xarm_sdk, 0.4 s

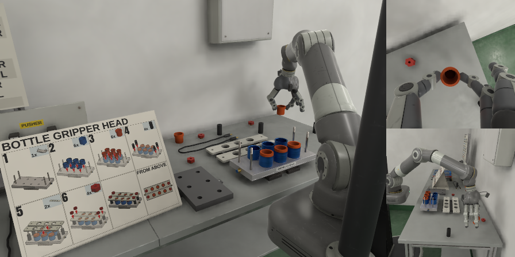R 677 -469 102, 25 -14 -96, -49 -87 0, 40, tips 0 -33 176, 30 95 176, 0 29 178, -30 95 176. Base. Camera -268 625 524, 80 -48 -36, -53 -85 -4
arm.set_servo_cartesian([676.6, -468.7, 102.5, -179.9, -16.5, -29.4])
arm.set_gripper_position(221)
arm.move_thumb(0.0, -33.5, 175.9)
arm.move_index(30.3, 94.9, 176.3)
arm.move_middle(0.0, 29.4, 178.0)
arm.move_ring(-30.3, 94.7, 176.3)
base.move(0.0, 0.0, 0.0)

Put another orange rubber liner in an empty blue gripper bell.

arm.set_servo_cartesian([636.1, -405.3, 136.3, -180.1, -15.3, -17.6])
arm.set_gripper_position(138)
arm.move_thumb(0.0, -23.6, 173.7)
arm.move_index(30.3, 95.0, 176.4)
arm.move_middle(0.0, 15.0, 174.1)
arm.move_ring(-30.3, 94.3, 176.5)
